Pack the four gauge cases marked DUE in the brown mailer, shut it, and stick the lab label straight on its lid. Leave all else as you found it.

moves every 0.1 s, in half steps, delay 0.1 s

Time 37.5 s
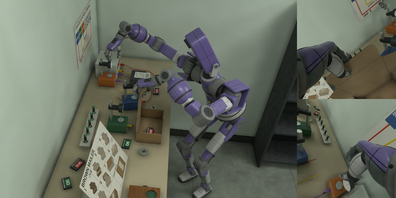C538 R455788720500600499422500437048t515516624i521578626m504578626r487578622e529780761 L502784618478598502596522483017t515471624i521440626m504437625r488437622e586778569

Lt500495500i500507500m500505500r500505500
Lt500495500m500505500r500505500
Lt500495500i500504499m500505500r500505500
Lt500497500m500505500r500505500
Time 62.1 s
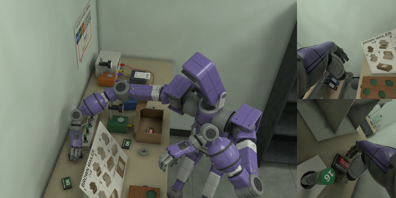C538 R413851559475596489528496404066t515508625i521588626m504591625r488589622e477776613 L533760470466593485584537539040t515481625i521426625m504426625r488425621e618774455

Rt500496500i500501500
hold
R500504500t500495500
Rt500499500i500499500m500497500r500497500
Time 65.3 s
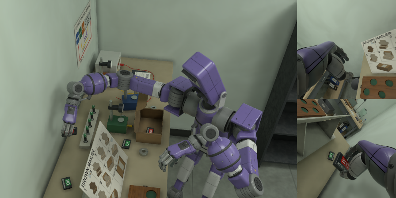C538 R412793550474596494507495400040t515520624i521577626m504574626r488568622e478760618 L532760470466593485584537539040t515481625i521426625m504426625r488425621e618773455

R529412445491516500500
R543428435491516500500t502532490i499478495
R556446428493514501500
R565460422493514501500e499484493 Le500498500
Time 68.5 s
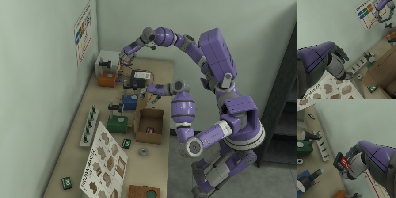C538 R483768683471595513417482447040t515520624i521577626m504574626r488568622e574752716 L514760582466593515586537464040t515481625i521426625m504426625r488425621e562773507

B472496430
B475496436
Rt503531491m500485495 B477497442
B480497449
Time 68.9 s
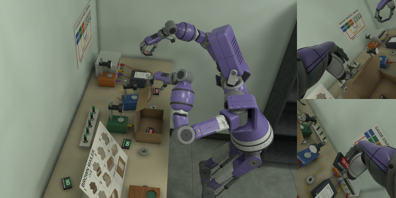C538 R514768714475595518408482465040t515520624i521577626m504574626r488568622e611752728 L524760610470593521576537447040t515481625i521426625m504426625r488425621e555773527

B482497456
B485497462
B488498471
B492499480
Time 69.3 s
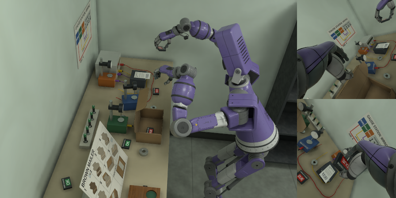C538 R536768730477595521404482477040t516519624i521576626m504573626r488568622e636752732 L533760625472593525569537438040t515481625i521426625m504426625r488425621e553773540

B496499488
hold
Rt501531490i499480495m501487495
hold
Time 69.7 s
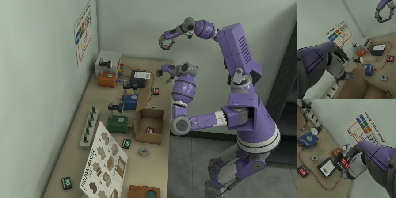C538 R541768733478595522404482480040t516519624i521576626m504573626r488568622e644752732 L535760629473593526567537436040t515481625i521426625m504426625r488425621e553773544

hold
Rt501533490i500478495m501486495
hold
hold
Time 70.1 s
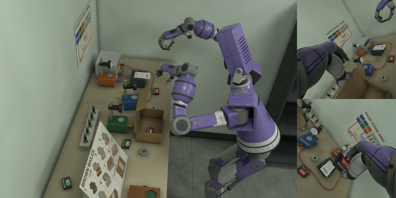C538 R541768733478595522404482480040t516519624i521576626m504574625r488568622e644752732 L535760628473593526567537436040t515481625i521426625m504426625r488425621e553773544

R499514474 L484514475501496503500t500504500i500496500m500496500r500496500
R499532444501502498500 L471526449504492505500t500510500i500490500m500490500r500490500
R498550414504506497500 L464534434508490507500
R496560397504506497500 L463536431507488508500
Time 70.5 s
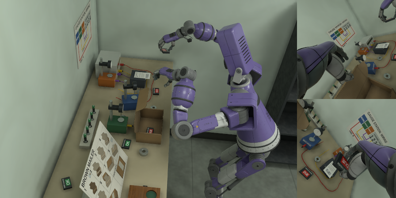C538 R541772726479595523403483481040t516519624i521576626m504574626r488568622e644753732 L531764622470592527569540440053t515487625i521419625m504419625r488419621e555777538

R495566390505506496500 L464538434507486508500
R496568385503508495500e455494491 L464540434508484511500
R493564386503510495500t500532490i499479495 L465542435508484511500
R489564384505510496500 L467546431508482511500
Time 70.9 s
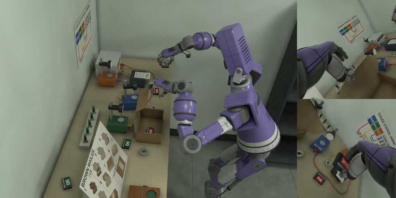C538 R540787702483595527402487486040t516519624i521576626m504574626r488568622e638753731 L523772608460587528571548449059t515490625i521416625m504416625r488415621e564785522

R487560385505510496500 L467544431508482514500
R487558385504510493500e396496453 L466544433508482514500
R484558381504510493500e385496435 L464544434507482513500
R482558380506510494500e384502424 L464544434507482513500
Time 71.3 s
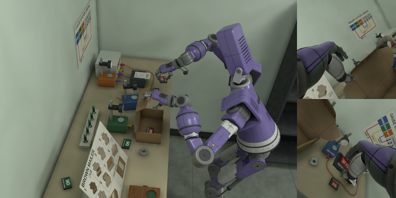C538 R538799678489594532401491493040t515519624i521576626m504574626r488568622e619753724 L515781593449582527572558462060t515490625i521416625m504416625r488415621e578789508

R480558381506510494500e387512411 L464546438506482515500e554500461
R478552384504510493500e397518401 L462544442504484514500
R477552386503508495500e410522395 L458544449505486512500
R476560388503508495500e422532390 L455548454504486509500
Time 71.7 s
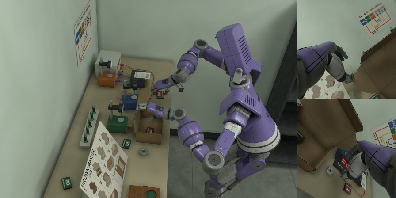C538 R534812653497593536400496500040t515519624i521576626m504574626r488568622e595755706 L507791580438575523570566473060t515490625i521416625m504416625r488415621e590789499

R467568395503508495500e435540388 L453546462502488508500
R459580406503506495500e449550391 L453542469502490508500
R452596439502504497500e467560412 L470526481
R452604471e483564440
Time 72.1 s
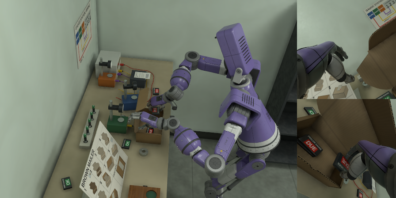C538 R526827631502592538400500506040t515520624i521576626m504574626r488568622e580763682 L497800572432571520568571480060t515490625i521416625m504416625r488415621e593795500

R469598494e494558465
R487580502e501546482
R496562503
R500544504
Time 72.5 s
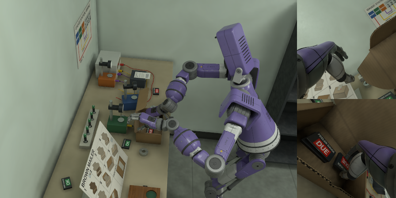C538 R521846629503592538400501507040t515520624i521576626m504574626r488568622e578775672 L496800572432570520568571480060t515490625i521416625m504416625r488415621e594796500

R501520503
R501508503t502532490
Rt503533490
hold
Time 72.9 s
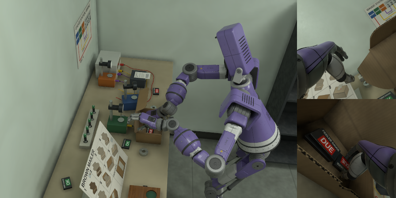C538 R521850630502592538400500506041t515519624i521576626m504574625r488568622e579778672 L496800572432570520568571480060t515490625i521416625m504416625r488415621e594796500

Rt503534489i499478494m501485495
hold
R500500500500500500500
hold
hold
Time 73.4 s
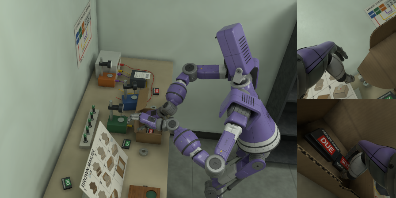C538 R521850630502592539400499506040t516519624i521576625m504574625r488568622e579778672 L496800572432571520568571480060t515490625i521416625m504416625r488415621e594796500

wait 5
Rt500525494i499484497m500490497
Rt500507499i500495499m500497499
Rt500499500i500501500m500501500r500501500
Rt500499500i500501500m500502500r500502500
Rt500499500i500502500m500503500r500503500
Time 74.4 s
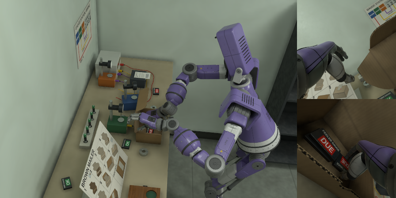C538 R521850629502592539400499506043t516518625i521577626m504574625r488568622e579778672 L496800572432571520568571480060t515490625i521416625m504416625r488415621e594796500

Rt500498500i500502500m500503500r500503500
Rt500493500i500506500m500507501r500508500
Rt499491500i500508500m500509501r500513500
Rt499494500i500505500m500506501r500512500
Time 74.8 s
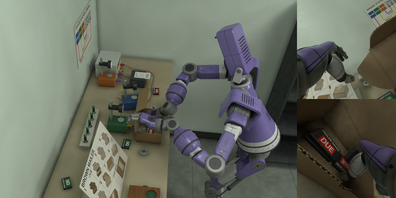C538 R521850629502592538400499506050t516514625i521580626m504578625r488573622e579778672 L496800572432571520568571480060t515490625i521416625m504416625r488415621e594796500

Ri500501500m500503500
R500494500
R500474500501502498500t500501500
R501448503
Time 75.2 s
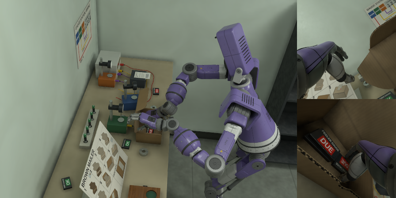C538 R521849630502592539400499506061t515508625i521585626m504585626r488585622e579778672 L496800572432571520568571480060t515490625i521416625m504416625r488415621e594796500

R502420508496500500500
R503406523493498501500e508444548
R513414558488498500500e522444579
R522434592487500499500e542458609
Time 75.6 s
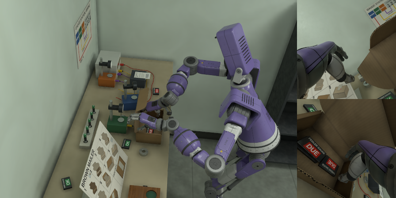C538 R522832633502594535400499506060t515509625i521585626m504585626r488585622e579770678 L496800572432570520568571480060t515490625i521416625m504416625r488415621e594796500

R528456614486500501500e561474621
R529470620484498500500e575484620
R528488621484498500500e585494610
R526498625482498499500e595502601
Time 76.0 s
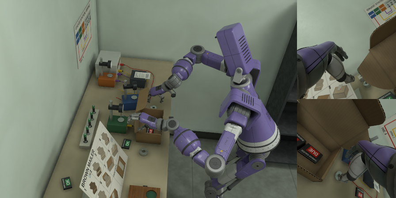C538 R527823656500597525400499505060t515509625i521585626m504585626r488585622e591763702 L496800572432570520568571480060t515490625i521416625m504416625r488415621e594796500

R525508624482498499500e598508587
R522512620484500500500e595510572
R520512624484500500500e595508560
R520512624484498500500e590508548
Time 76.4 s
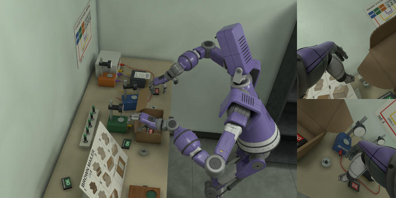C538 R532825682500599512400500504060t515509625i521585626m504585626r488585622e612764722 L496800572432571520568571480060t515490625i521416625m504416625r488415621e594796500

R522510625484498500500e582504537
R524510621487500499500
R521508610490500501500
R518510595
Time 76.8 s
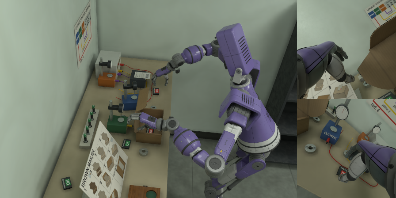C538 R537827708500600501400500503060t515509625i521585626m504585626r488585622e630765730 L496799572432570520568571480060t515490625i521416625m504416625r488415621e593796500

R511506554497500501500
R504500518
hold
hold
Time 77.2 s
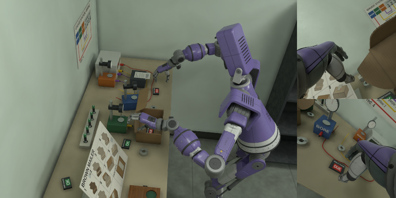C538 R539828717499600499400499503060t515509625i521585626m504585626r488585622e636766732 L496800572432571520568571480060t515490625i521416625m504416625r488415621e593796500

R483542497t500496500i500504500m500504500r500504500
R465582497501502498500t500495500e451524484
R463592497e449528481
R468580496502502501500e460528482
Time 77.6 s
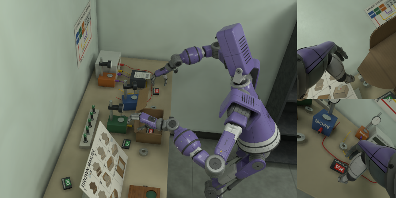C538 R534838717500600499400501503067t515506625i521588626m504588626r488588622e631769730 L496799572432570520568571480060t515490625i521416625m504416625r488415621e594796500

R485566498r500501500
R496548500
R499526502
hold
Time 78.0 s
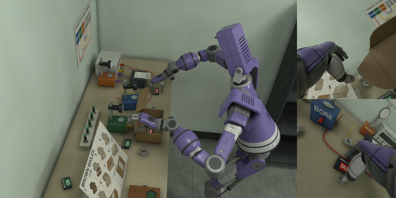C538 R531851717500600500400500504069t515504625i521589626m504588626r488589622e624774727 L496800572432571520568571480060t515490625i521416625m504416625r488415621e594796500

hold
Rm500501500
Rt500502500i500498500m500497500r500498500
Rt500507500i500493500m500491500r500492500
Rt500511500i500489500m500488500r500489500
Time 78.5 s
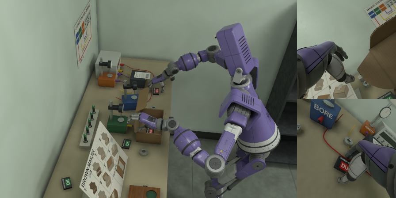C538 R531851717500600500400500504067t515505625i521587626m504587626r488588622e624775727 L496800572432571520568571480060t515490625i521416625m504416625r488415621e594796500

Rt500511500i500489500m500488500r500489500
Rt500510500i500489500m500494500r500489500
Rt500509500i500494500m500494500r500495500
Rt500503499i500497499m500497499r500494500
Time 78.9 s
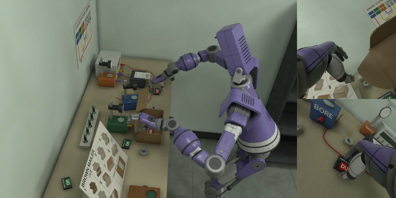C538 R531851717500600500400500504042t515517625i521574626m504575626r488574622e624775727 L496800572432571520568571480060t515490625i521416625m504416625r488415621e594796500

Rt501517496i499490497m500494498r500497499
Rt502530491i499483495m500491497r500495499
Rt502533490i499483496r500495499
Rt502533490i500481495m501489497
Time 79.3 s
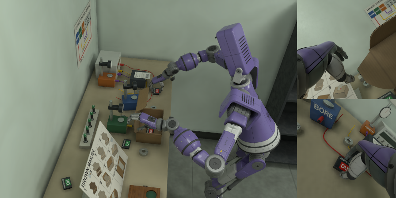C538 R531852717500600500400500504038t516519624i521572625m504573625r487572622e624775727 L496800572432571520568571480060t515490625i521416625m504416625r488415621e594796500

Rt501531490
Rt500529492i500482496
R500496500t500524494i500485497m500491498
R500474500t499522495i500486497m500492498r501496499
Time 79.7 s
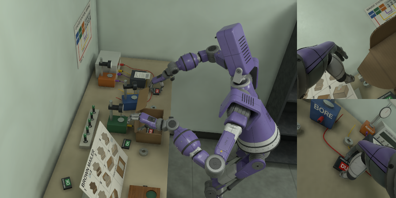C538 R531851717500600500400500504038t516519624i521572625m504572625r487572622e624775727 L496800572432571520568571480060t515490625i521416625m504416625r488415621e594796500

R498450495t499519496i500488498m500494499r501497499
R495432463t498517497i499490498
R494428428498502499500t499515497i499492498m500495499r500498499 L500500500
R492436404t499515497e481472494
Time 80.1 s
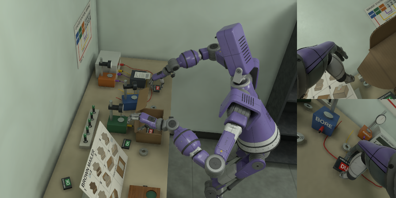C538 R531841712500600500400500504039t515518625i521572625m504572626r488572622e625772728 L496800572432570520568571480060t515490625i521416625m504416625r488415621e594796500

R493446390i500493499m500496499r500499500e464474487
R496460388501500498500t500518496i500491498m500495498
R498468384t500520496i500490498m500494498r500498500
R497470386499502497500t500521496i500489498
